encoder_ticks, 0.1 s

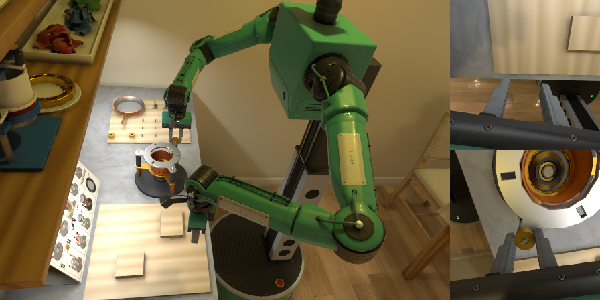R joints 51 28 -79 104 55 -90 -17, 481 -72 155, 0 0 -100, 100 -1 0, 27. L joints 29 71 -51 115 66 -80 30, 445 409 201, 0 0 -100, -17 -99 0, 42. Torso joints 902. Base. Camera 562 965 1015, -21 -73 -65, -98 15 14
2626,2369,1150,3235,2673,1026,1859,27,2381,2860,1472,3361,2801,1139,2391,42,902,0,0,2048

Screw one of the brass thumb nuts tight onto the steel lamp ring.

2627,2371,1150,3238,2671,1029,1900,21,2383,2860,1473,3361,2802,1137,2391,42,901,0,0,2048
